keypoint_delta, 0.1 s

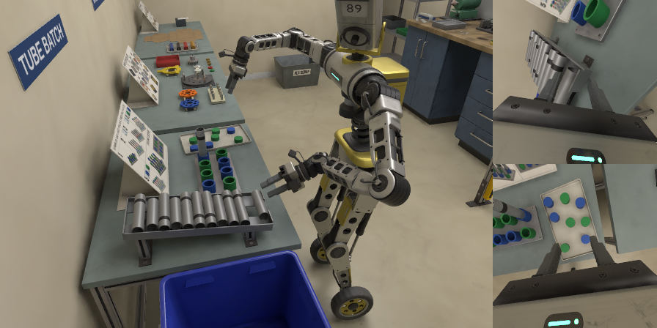R -103 598 1527, -41 91 -9, -20 0 98, 56. L 45 758 969, -89 44 -11, 39 87 28, 53. Base. Camera 1665, -2 55 83, 100 4 0

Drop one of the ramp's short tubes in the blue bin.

R500500500 L516506462497492474499486496 B500500500
